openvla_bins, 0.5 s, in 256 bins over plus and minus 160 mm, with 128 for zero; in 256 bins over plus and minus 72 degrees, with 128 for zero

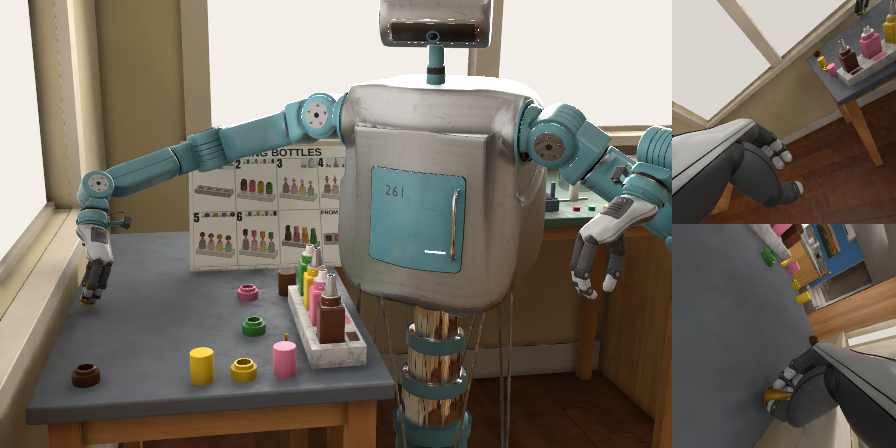R -499 142 1568, -31 95 8, 51 23 -83, 12, tips 15 32 124, 22 60 125, 4 56 125. L 388 92 1153, -1 96 27, 87 -13 48, 31, tips 15 -24 124, 21 -70 125, 4 -70 125. Base. Camera 588, 1 -96 -26

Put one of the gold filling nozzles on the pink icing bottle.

197 101 98 128 106 122 0 128 129 128 128 128 128 128 129 129 128 128 128 128 128 128 83 128 128 128 128 128 128 128 128 128 128 128 128
